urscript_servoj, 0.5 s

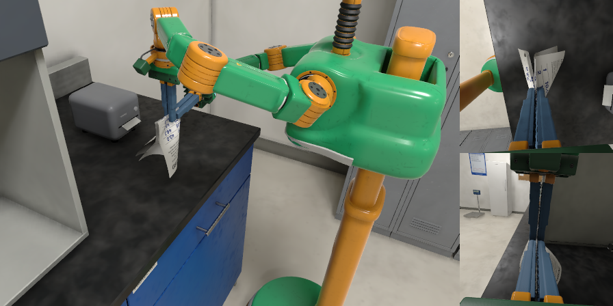R joints 69 19 -84 78 -23 31 -89, 396 155 167, 0 99 -11, 100 0 -1, 2. L joints 119 40 -105 85 111 -96 -47, 396 184 173, 0 0 -100, 100 0 0, 2. Torso joints 782. Camera -62 835 610, 34 -75 -57, -90 -44 4
servoj([1.2074, 0.3354, -1.4613, 1.3641, -0.3988, 0.5453, -1.5511]) # right
rq_move(249) # right
servoj([2.0723, 0.6959, -1.8258, 1.4842, 1.9386, -1.6724, -0.8137]) # left
rq_move(249) # left
set_torso([0.782])

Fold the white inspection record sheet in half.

servoj([1.2104, 0.3352, -1.4644, 1.3670, -0.3996, 0.5421, -1.5459]) # right
rq_move(16) # right
servoj([2.0727, 0.6969, -1.8251, 1.4856, 1.9386, -1.6712, -0.8139]) # left
rq_move(255) # left
